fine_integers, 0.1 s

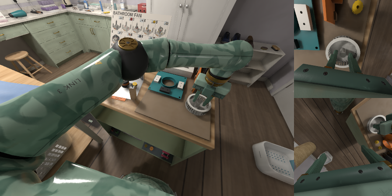R 418 -359 1114, 0 0 -100, 50 87 0, 110. L 506 -148 910, 0 0 -100, -35 -94 0, 33. Base. Head 14 51. Camera 185 18 1264, 61 16 -78, 25 -97 0
41832,-35928,111352,8107,30339,-27,11000,50620,-14775,90976,-30902,5536,59,3297,0,0,0,2490,8872

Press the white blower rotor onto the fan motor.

41831,-35919,111356,8108,30339,-30,11000,50651,-14792,89321,-30910,5542,45,3297,-19,1,-2,2489,8872
